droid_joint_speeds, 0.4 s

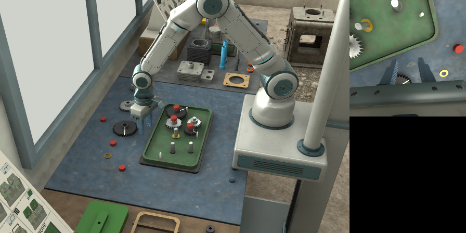R joints -19 35 -5 113 5 32 27, 509 118 84, 0 0 -100, 28 96 0, 41. Torso joints 518. Base. Camera 121 1267 1039, 19 -78 -60, -97 -24 1

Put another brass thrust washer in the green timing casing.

[-0.10, 0.47, 0.00, -0.73, 0.01, 0.26, 0.13, 0.63, 0.000, 0.000, 0.000, 0.000]
